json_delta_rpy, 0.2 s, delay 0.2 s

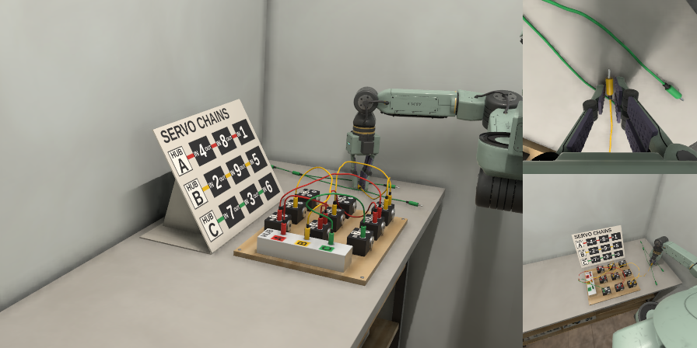R 629 -303 20, 0 0 -100, -80 -59 0, 15. Base. Camera 175 1448 604, 38 -87 -30, -91 -41 3

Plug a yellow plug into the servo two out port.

{"arm": {"position": {"x": 2.1, "y": -2.4, "z": 1.2}, "grip": 0.13}}
